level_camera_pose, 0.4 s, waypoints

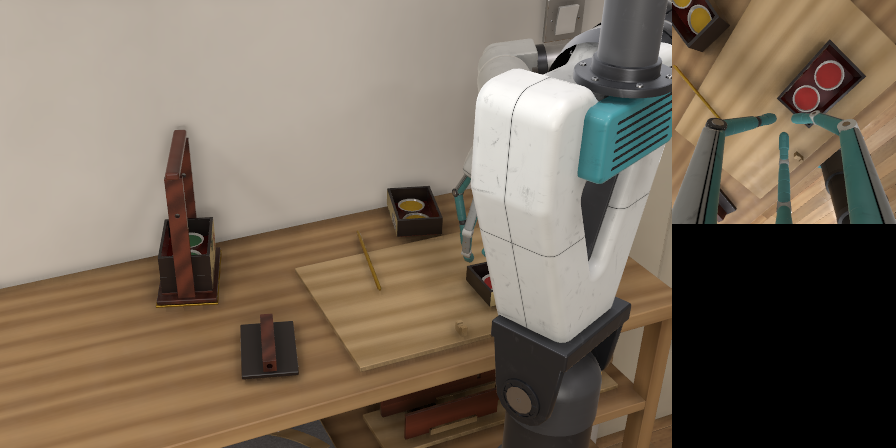R 213 779 1268, -9 99 13, 52 15 -84, 25, tips 0 -19 200, 16 10 200, -16 9 200. Base. Camera 878, -1 50 87, 100 1 0
R553695567491599513552515416025t500500500i500500500m500500500 B500500500

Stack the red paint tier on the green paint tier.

R575699562495599514534515407025
